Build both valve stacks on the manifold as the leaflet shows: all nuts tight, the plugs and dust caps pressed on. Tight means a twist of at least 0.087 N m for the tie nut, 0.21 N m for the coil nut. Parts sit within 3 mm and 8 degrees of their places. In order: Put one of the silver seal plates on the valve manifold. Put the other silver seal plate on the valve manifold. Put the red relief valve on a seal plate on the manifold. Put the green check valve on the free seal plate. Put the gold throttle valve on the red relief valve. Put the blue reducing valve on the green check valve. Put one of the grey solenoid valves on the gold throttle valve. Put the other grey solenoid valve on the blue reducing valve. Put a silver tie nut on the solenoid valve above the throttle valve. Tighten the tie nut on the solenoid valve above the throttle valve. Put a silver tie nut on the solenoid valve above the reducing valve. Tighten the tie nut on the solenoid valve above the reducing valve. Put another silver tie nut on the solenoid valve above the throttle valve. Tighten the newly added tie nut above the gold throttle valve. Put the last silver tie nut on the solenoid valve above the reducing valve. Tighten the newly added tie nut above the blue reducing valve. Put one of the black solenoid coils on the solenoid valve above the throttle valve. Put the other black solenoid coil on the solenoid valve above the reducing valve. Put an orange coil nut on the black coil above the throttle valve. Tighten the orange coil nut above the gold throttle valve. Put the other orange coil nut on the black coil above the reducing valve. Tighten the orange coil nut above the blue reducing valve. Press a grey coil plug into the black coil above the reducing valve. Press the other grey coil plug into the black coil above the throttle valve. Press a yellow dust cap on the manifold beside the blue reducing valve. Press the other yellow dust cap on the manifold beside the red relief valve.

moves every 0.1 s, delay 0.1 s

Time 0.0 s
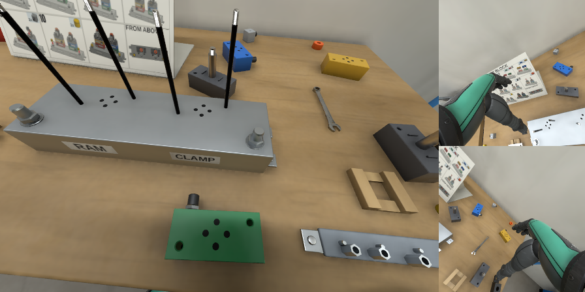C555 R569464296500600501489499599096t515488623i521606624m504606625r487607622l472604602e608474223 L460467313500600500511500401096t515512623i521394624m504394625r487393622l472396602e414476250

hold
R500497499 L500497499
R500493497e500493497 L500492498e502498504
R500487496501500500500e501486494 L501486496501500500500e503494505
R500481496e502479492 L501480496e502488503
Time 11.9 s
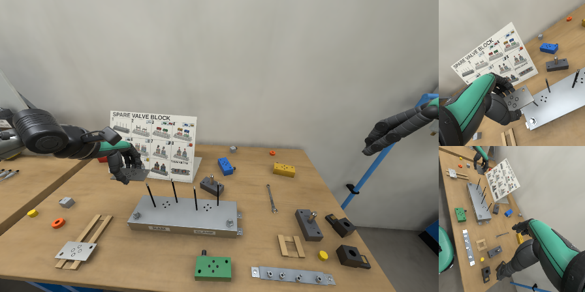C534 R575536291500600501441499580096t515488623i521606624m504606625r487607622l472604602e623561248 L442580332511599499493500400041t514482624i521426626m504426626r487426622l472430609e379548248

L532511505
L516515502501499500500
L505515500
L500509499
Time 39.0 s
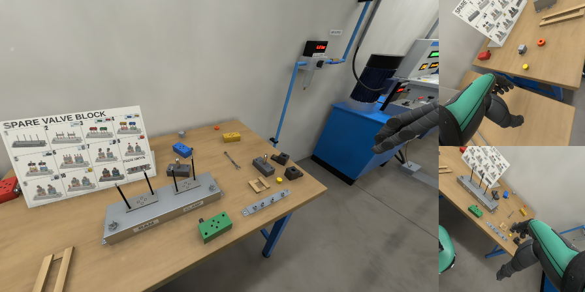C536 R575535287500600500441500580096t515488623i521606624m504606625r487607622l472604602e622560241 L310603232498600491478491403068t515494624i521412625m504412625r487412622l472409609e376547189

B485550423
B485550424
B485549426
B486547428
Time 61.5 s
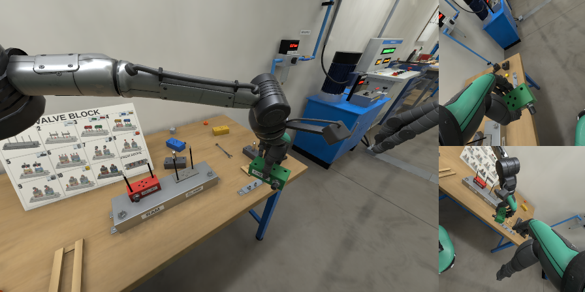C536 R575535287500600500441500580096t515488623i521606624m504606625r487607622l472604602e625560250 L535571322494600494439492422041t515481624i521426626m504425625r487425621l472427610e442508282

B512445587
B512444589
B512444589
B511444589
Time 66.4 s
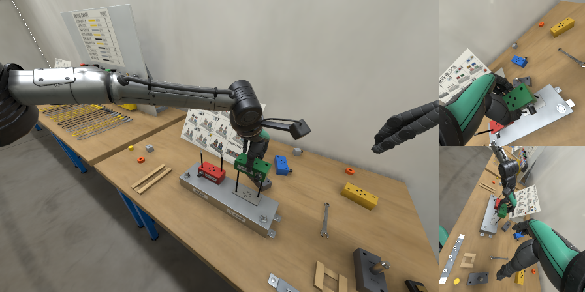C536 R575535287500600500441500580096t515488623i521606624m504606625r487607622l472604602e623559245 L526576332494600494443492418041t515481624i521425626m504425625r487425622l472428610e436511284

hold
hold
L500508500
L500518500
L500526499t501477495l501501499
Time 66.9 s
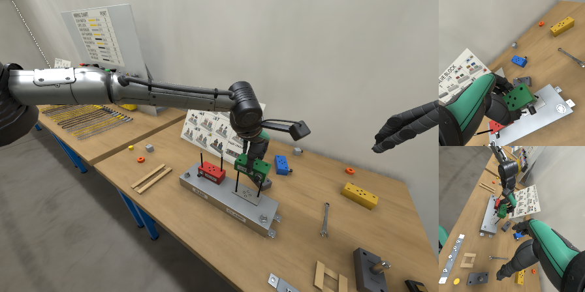C536 R575534287500600500441500580096t515488623i521606624m504606625r487607622l472604602e623559246 L526579332494600494444492418041t515481624i521425626m504425625r487425622l472428610e437513285

L500527500
L500528500e505511504
L500527500e504509503
L500527499e505509503
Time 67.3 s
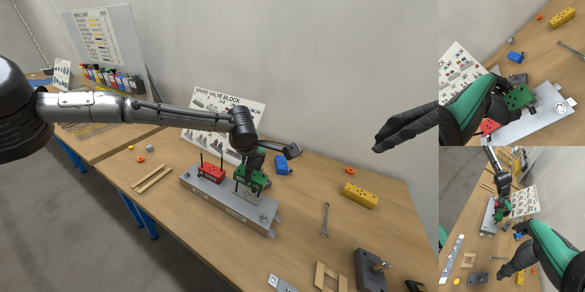C536 R575535287500600500441500580096t515488623i521606624m504606625r487607622l472604602e623560245 L526591332494600493443491418041t515481624i521426626m504425625r487425622l473428609e438518286

L499527499
L500520500
L500514499
L500508499
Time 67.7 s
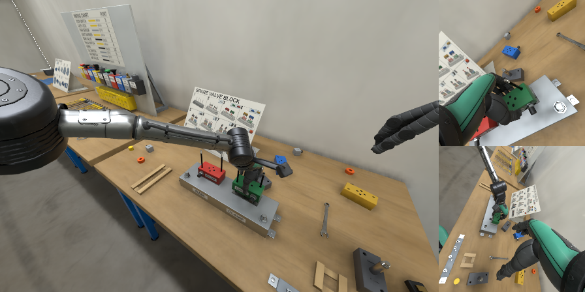C536 R575535287500600500441500580096t515488623i521606624m504606625r487607622l472604602e623560245 L526601332494600494443491418041t515481624i521426626m504425625r487425622l473428609e439522288

L500506499
L500503500
hold
hold
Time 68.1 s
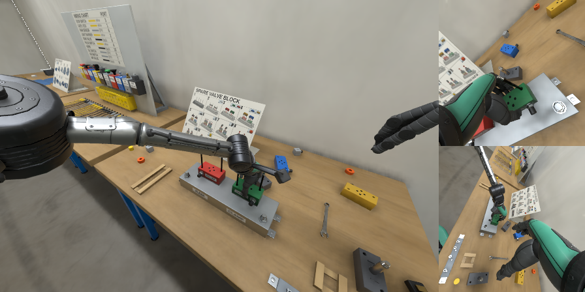C536 R575535287500600500441500580096t515488623i521606624m504606625r487607622l472604602e623560246 L526604332494600494443492418041t515482624i521426626m504425625r487425622l472428609e440523288

L500500500t500482496i500510498m500506498l499500500
Lt500494499i500504499m500502499r500501500
Lt500501500i500499500m500499500r500499500l500499500
Lt500501500i500499500m500498500r500498500l501498500
Lt500501500i500498500m500498500r500497500l501497500
Lt500502500i500498500m500497500r500497500l500497500
Lt500505500i500495500m500495500r500495500l500493500
Lt500509500i500492500m500492500r500492500l500488500
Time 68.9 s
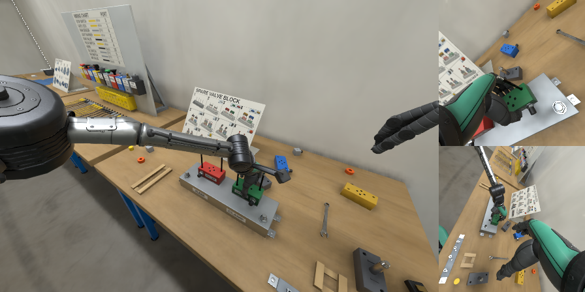C536 R575535287500600500441500580096t515488623i521606624m504606625r487607622l472604602e623560246 L526604332494600494443492418049t515486625i521422626m504421625r487421622l473424609e440524288

Lt500506500m500494500
Ll500494500
hold
Ll500499500
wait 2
R506507505500504500500e499507495 L499487499
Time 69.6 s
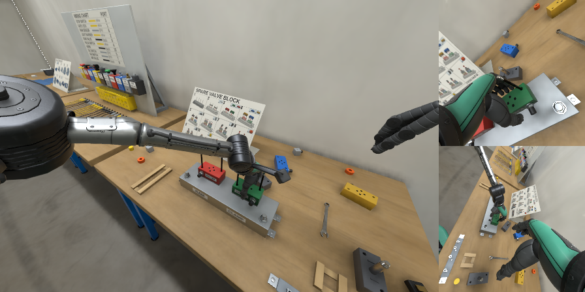C536 R575535287500600500441500580096t515488623i521606624m504606625r487607622l472604602e623560246 L526604332494600494443492418061t515492624i521415626m504415625r487415622l473413609e440524288

R513516511500509500500t500502501i500498501m500497500r500497500l500498501e497514490 L499473499
R520525518500515500500t500508501i500492501m500492500r500492500l500494503e497519480 L500457500
R526531524500520500500t500511501i500489501m500488500r500488500l500492504e497519472 L500447499
R530537528500523499500t500512500i500487500m500488500r500488500e498514464 L497439498
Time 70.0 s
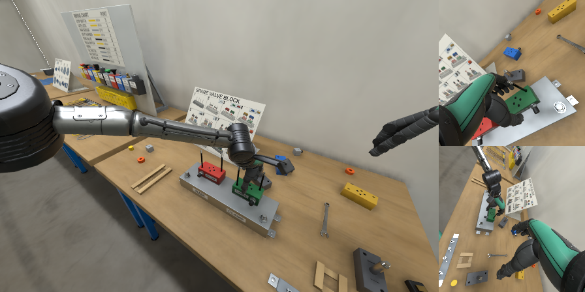C536 R582542293499600499454500589092t515493624i521600626m504601625r488601622l472600604e622566238 L526591332495600494444492418061t515492624i521415626m504415625r487415622l473413609e437516286

R532540529501524499500t500504500i500499500m500499500r500494500l500495502e497510464 L492438494
R533540529501524499500t500512501i500495501m500497500r500494500l501494503e496511471 L478445487500499500500
R533540530501524499500t500504500i500497500m500498500r500498500e495511479 L464456479500498500500
R533540531501525499500i500497500m500495500r500497500 L452469474500498499500
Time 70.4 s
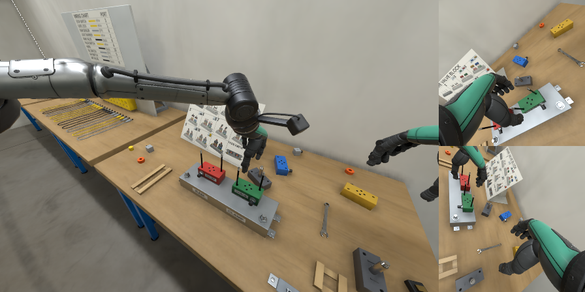C536 R595559305499600499486501599073t515505625i521592626m504594625r488591622l472593608e620571226 L520567329495600495444493417061t515492624i521415626m504415625r487415622l473413609e426506280

R532540530501525499500i500498499m500495500 L446479470500497499500e446489471
R533541530501525499500t500511500i500496500 L443485469500497500500e446493466
R533541530501524499500t501524498i500489500m500494499e498504502 L443486468500497500500e447499462
R533541531501524499500t500498500i500501500m500499500 L444486468500498500500e447506458
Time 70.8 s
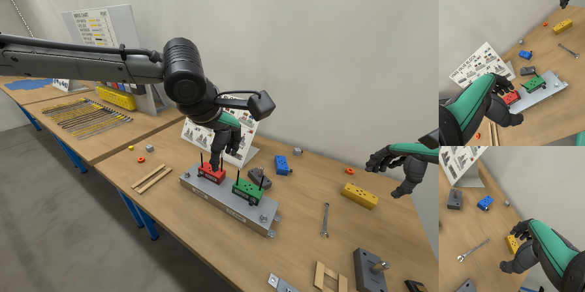C536 R609576318499600499522501598062t515511624i521587626m504588625r488589622l473591609e620572224 L498558316496600496448495415061t515492624i521415626m504415625r487415622l473413609e404503266

R533540531501525499500i500503500m500501500 L444485468500498500500e450511454
R533540531501525499500 L444485469500497500500e454515450
R532540530501524499500 L444486468500497500500
R528535526501521499500 L444486468499498500500
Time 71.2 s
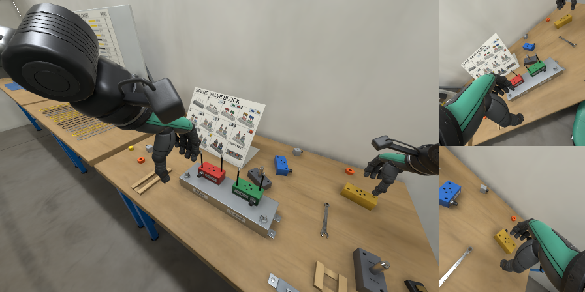C536 R623593330499600499554501584067t515506624i521588626m504588625r488589622l473591609e622569230 L475552303498600498451497413061t515492624i521415626m504415625r487415622l473413609e384510245

R524529522501518499500 L444486468499498500500
R517520516501513499500 L444486469500497500500
R511512510501508499500 L444486468500497500500
R505505505501504499500 L444485468500498500500
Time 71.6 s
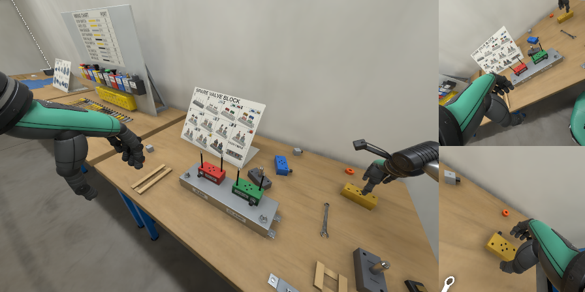C536 R632604338499600499571501570068t515506624i521588626m504588625r488589622l473591609e623566236 L452546290499600499454499411061t515492624i521415626m504415625r487415622l473413609e373526221

L444485468500498500500
L444485469499497500500e503541460
L445486470499497500500e505538469
L450487473500498500500e507529475
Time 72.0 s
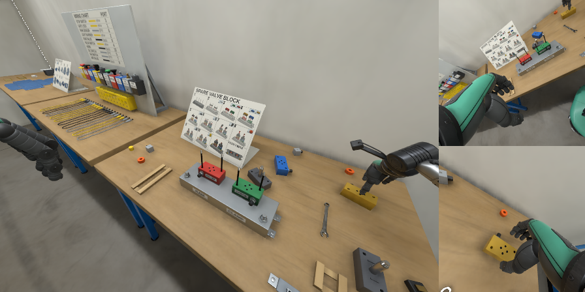C536 R632605339500600500573500569068t515506624i521588626m504588625r488589622l473591609e623565237 L432541279500600500458500409061t515492624i521415626m504415625r487415622l473413609e373539206

L457489476e507518479
L469492483499499501500
L481495490
L491497496499499500500
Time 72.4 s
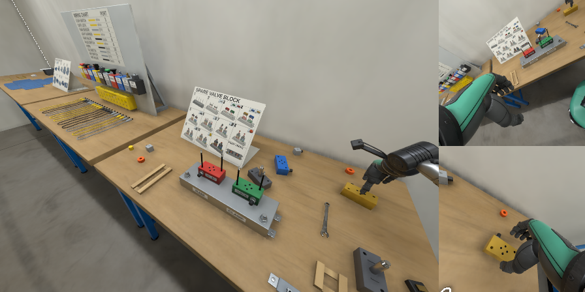C536 R632604339500600500573500569068t515506624i521588626m504588625r488589622l473591609e623565237 L413536268500600501460501408061t515492624i521415626m504415625r487415622l473413609e376549197

L496499499
L499500500
hold
R501501500
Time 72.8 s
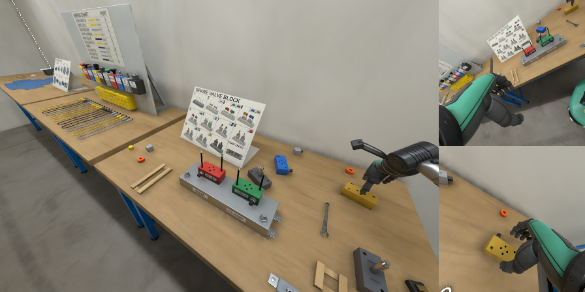C536 R632604339500600500573500569068t515506624i521588626m504588625r488589622l473591609e623565237 L412535267500600500460500408061t515492624i521415626m504415625r487415622l473413609e376549196

R501509500500501500500
R501518499t500503500i500498500m500497500r500497500l500496501
R500523499t500504500i500496500m500496500r500495500
R500523499m500496500
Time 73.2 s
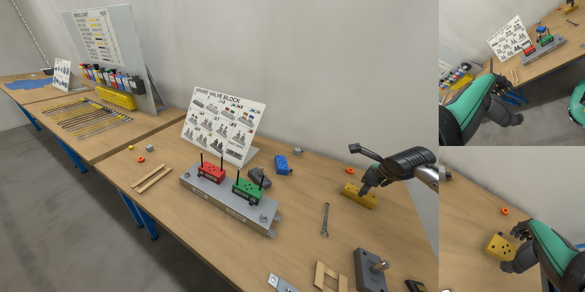C536 R633611339500600500573500568064t515507624i521586626m504586625r488587622l473588609e622567236 L412535267500600500460500408061t515492624i521415626m504415625r487415622l473413609e376549196

R500519500t500509500i500497500
R500514500t500501500i500499500
R500507500
hold
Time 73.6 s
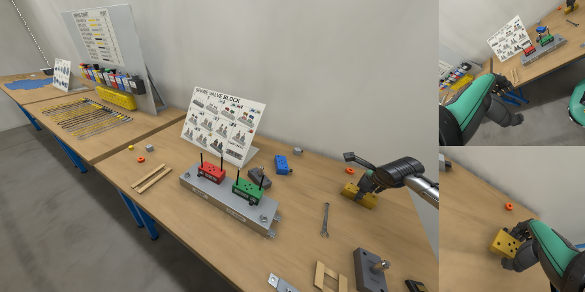C536 R633617339500600500573500568058t515511624i521584626m504584625r488584622l473587610e621569236 L412535267500600500460500408061t515492624i521415626m504415625r487415622l473413609e376549196

hold
Rt500503500i500498500m500497500r500497500l500499500
Rt500508500i500492500m500492500r500492500l500493500
Rt500512500i500488500m500488500r500488500l500490500
Rt500503500i500499500m500499500r500495500l500494499
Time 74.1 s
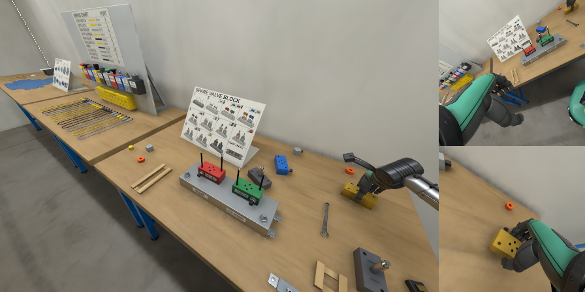C536 R633617339500600500573500568045t515517624i521577626m504577625r488577622l473580610e621569236 L412535267500600500460500408061t515492624i521415626m504415625r487415622l473413609e376549197

Rt501514498i500494499m500497499r500496500l500495499
Rt502528493i500487497m500494498r500496499
Rt503537488i499481496m500490498r500494499
R500500500m500491498
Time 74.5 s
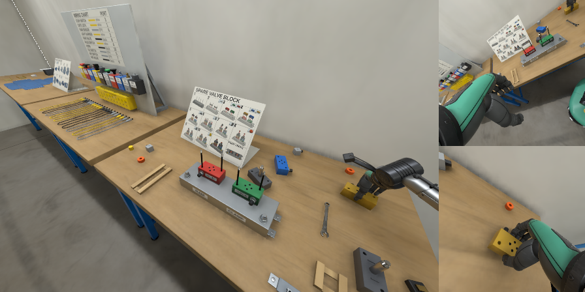C536 R633617339500600500573500568040t516521624i521576625m504576625r487575622l473575609e621570236 L412535267500600500460500408061t515492624i521415626m504415625r487415622l473413609e376549197

Rt503537487i499478495m500488497l500496500
Rt502536487r501494499
Rt502534488i500479495
R500498500t501531490i500481496m501490498
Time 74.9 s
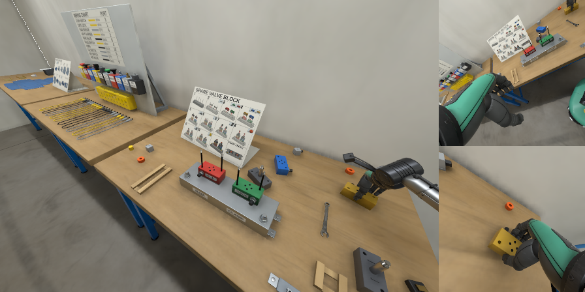C536 R633617339500600500573500568040t516521624i520576625m503576625r487575622l473573609e621570236 L412535267500600500460500408061t515492624i521415626m504415625r487415622l473413609e376549197

R499487500t501528491i500483496m501491498e503493501
R495475500500496500500t500526493i500484497r500495499l500499500
R483468501500484500500t499524493i500485497m500492498
R469469499500471500500t499522494i500486497m500493498r500496499
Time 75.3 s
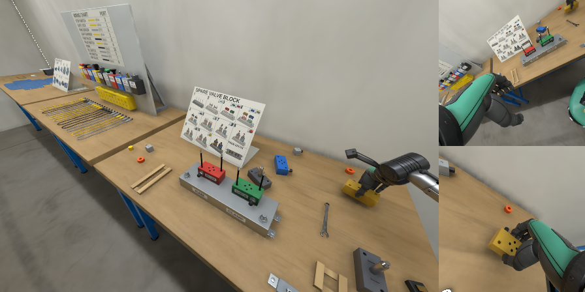C536 R629610339500600500567500575040t517520624i521576625m504575625r487575622l473573609e622567235 L412535267500600500460500408061t515492624i521415626m504415625r487415622l473413609e376549196

R459471499500462500500t498521495i500487498
R456474500500458500500
R455475501500457501500t498523494
R454475500500456501500
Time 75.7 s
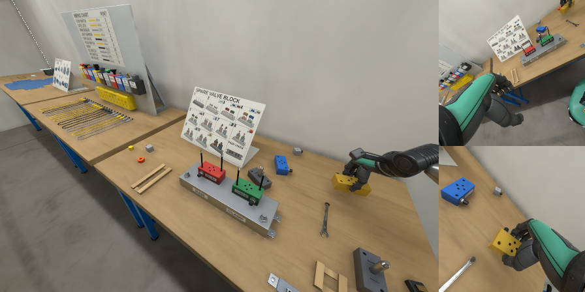C536 R612599339500600499515501599041t515519624i521575626m504575625r487574622l473573609e623565233 L412535267500600500460500408061t515492624i521415626m504415625r487415622l473413609e376549196

R454475500500456501500t500525493
R454474500500456501500t500527493i500486497m501493498
R454474500500457501500
R456476500500458501500m501492498e507456525
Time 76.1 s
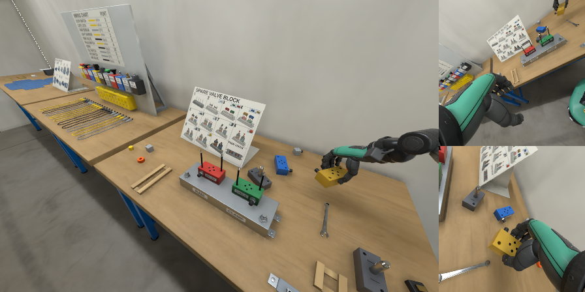C536 R593590339501600499454501589041t515519624i521575625m504575625r487575622l473573609e625557239 L412535267500600500460500408061t515492624i521415626m504415625r487415622l473413609e376549196

R466480500500467501500e506446521
R478485499500477501500e504427514
R484488499500482501500e496427514
R484489501500484501500e491446516
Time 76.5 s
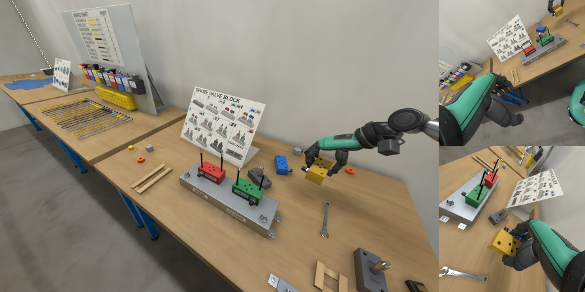C536 R581584338502600499423502564040t515519624i521575625m504575625r487575622l473573609e626529246 L412535267500600500460500408061t515492624i521415626m504415625r487415622l473413609e376549196

R480487502500481501500e489465518
R471483501500472501500e484470527
R461477501500462501500e477471537
R455475501500458501500e470472543
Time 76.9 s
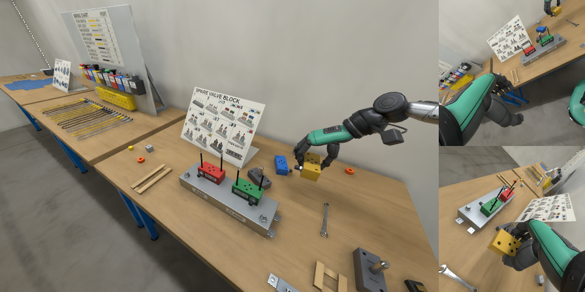C536 R569578339501600500404501529040t515519624i521575625m504575625r487575622l473573609e619516258 L412535268500600500460500408061t515492624i521415626m504415625r487415622l473413609e376549196

R453475501500457501500e468483544
R454475500500457501500e467493544
R457477500500459501500e465495540
R463479500500466501500e467497534
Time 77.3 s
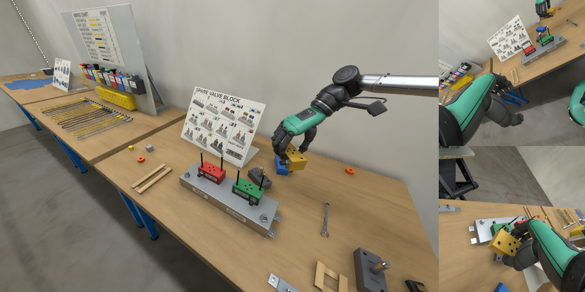C536 R550568339500600500405500468040t515519624i521575625m504575625r487575622l473573609e605511275 L412535267500600500460500408061t515492624i521415626m504415625r487415622l473413609e376549196

R471483500500473500500e472500526
R481489500500482500500
R489493500500489500500
R496496499
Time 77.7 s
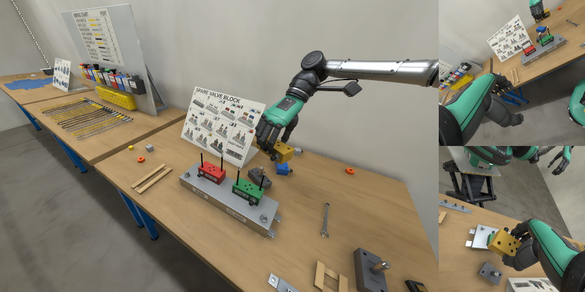C536 R541564339500600500419500442040t515519624i521575625m504575625r487575622l473573609e596510284 L412535267500600500460500408061t515492624i521415626m504415625r487415622l473413609e376549196

R499497499
R500498499500500500500
hold
R500498500 B500500502
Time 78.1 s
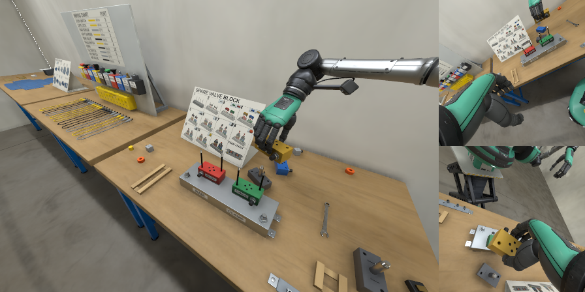C536 R541563339500600500420500440040t515519624i521575625m504575625r487575622l473573609e596510284 L412535267500600500460500408061t515492624i521415626m504415625r487415622l473413609e376549196

B502499511
B504498527
B506498543
B508498556
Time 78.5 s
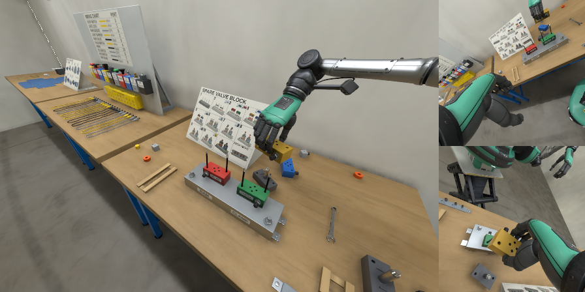C536 R541563339500600500420500441040t515519624i521575625m504575625r487575622l473573609e595510284 L412535267500600500460500408061t515492624i521415626m504415625r487415622l473413609e375549196

B510497565
B510497569
B509497567
B508498559
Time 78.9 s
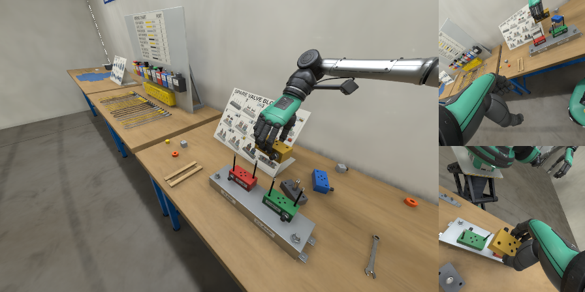C536 R541563339500600500420500441040t515519624i521575625m504575625r487575622l473573609e596510284 L412535267500600500460500408061t515492624i521415626m504415625r487415622l473413609e376549196

B507498546
B504499529
hold
hold
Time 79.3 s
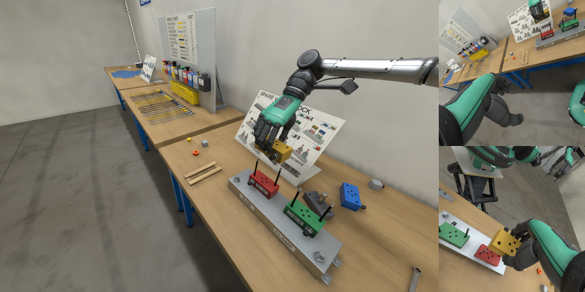C536 R541563339501600500420500441040t515519624i521575625m504575625r487575622l473573609e596510284 L412535267500600500460500408061t515492624i521415626m504415625r487415622l473413609e376549196

hold
hold
hold
R502508499
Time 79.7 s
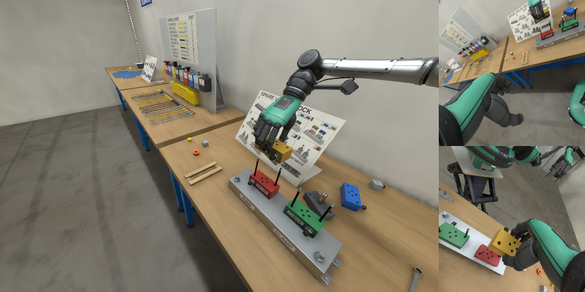C536 R541563339500600500420500441040t515519624i521575625m504575625r487575622l473573609e596510284 L412535267500600500460500408061t515492624i521415626m504415625r487415622l473413609e376549196

R504517498500501500500
R505518497
R504513498
R502506499t499527492m500493498r501496499l501499500
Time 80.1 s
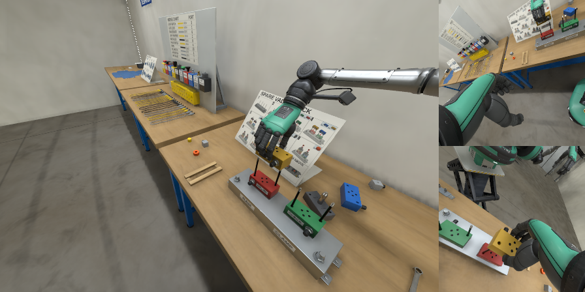C536 R542570339500600500419500441040t515519624i521575625m504575625r487575622l473573609e597513284 L412535267500600500460500408061t515492624i521415626m504415625r487415622l473413609e376549196

hold
hold
hold
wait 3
R500497499
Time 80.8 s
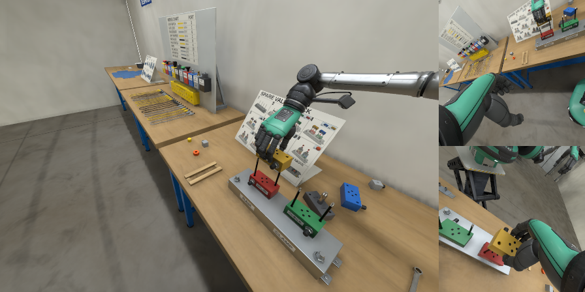C536 R543571339500600500419500441040t515520624i521575625m504575625r488575622l473573609e598513284 L412535267500600500460500408061t515492624i521415626m504415625r487415622l473413609e376549196

hold
hold
hold
R497501501501499500500
R495503502502498500500t499526493l499500500
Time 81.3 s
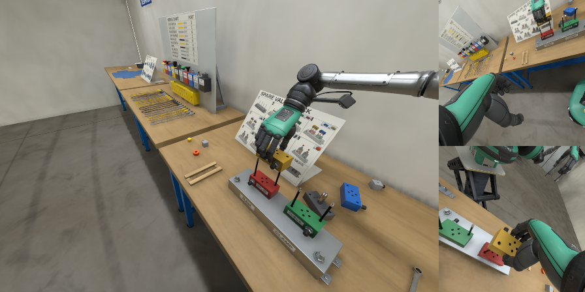C536 R542571339500600500419500441040t515520624i521575625m504575625r488575622l473573609e597513284 L412535267500600500460500408061t515492624i521415626m504415625r487415622l473413609e376549196

R496502501
hold
hold
hold
hold
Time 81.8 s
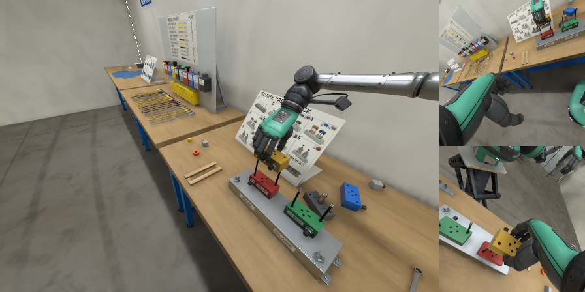C536 R541572339500600502420501440040t515520624i521575625m504575625r488575622l473574609e597513284 L412535267500600500460500408061t515492624i521415626m504415625r487415622l473413609e376549196

R500499499t500525493i500487497r500496499l500499500
R500500499
hold
R500501500
R500502500t501527493
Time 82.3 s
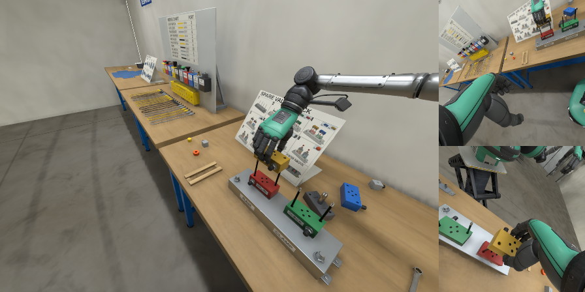C536 R541573339500600502420501440041t515519624i521575625m504575625r488575622l473573609e597513284 L412535267500600500460500408061t515492624i521415626m504415625r487415622l473413609e376549196

R500503499
R500502499500500501500
R500502499
hold
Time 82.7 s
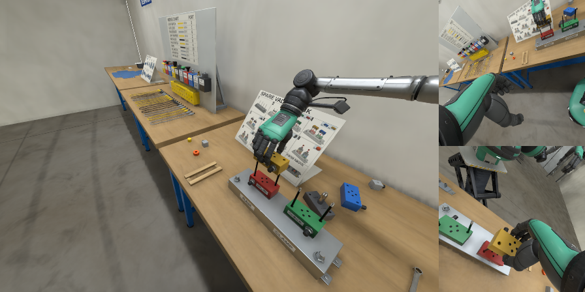C536 R541575339500600501420501440040t515520624i521575625m504575625r488575622l473573609e597514284 L412535267500600500460500408061t515492624i521415626m504415625r487415622l473413609e376549196

R500499500
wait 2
R500498499
hold
R500504499
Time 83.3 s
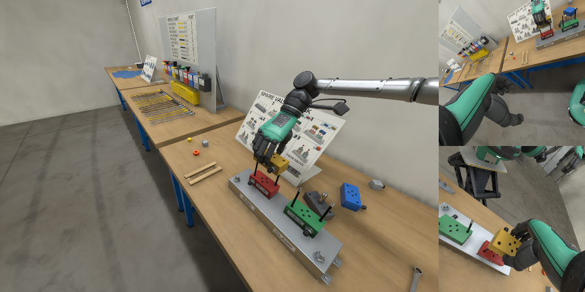C536 R541575339500600501420500440040t515520624i521575625m504575625r488575622l473573609e597514284 L412535267500600500460500408061t515492624i521415626m504415625r487415622l473413609e376549196

R500515499
R500526499500500499500
R500531499
R500528499
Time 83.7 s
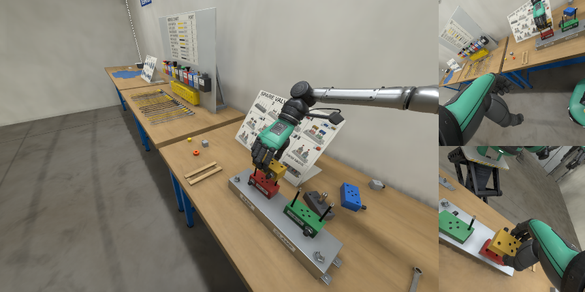C536 R541585339500600501420501440041t515519624i521575625m504575625r488575622l473573609e597518286 L412535267500600500460500408061t515492624i521415626m504415625r487415622l473413609e376549196

R500522499
R500515499
R500511499
R500507499
